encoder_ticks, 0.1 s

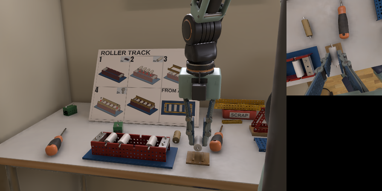R joints -74 5 -70 138 1 33 29, 364 12 65, 14 -6 -99, -44 -90 0, 21. Torso joints 255. Base. Camera -208 274 347, 95 -19 -26, -21 -98 -3
1206,2108,1251,3620,2062,2418,2379,21,255,0,0,2048

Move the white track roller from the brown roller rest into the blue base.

1167,2068,1226,3614,1995,2439,2444,12,255,0,0,2048
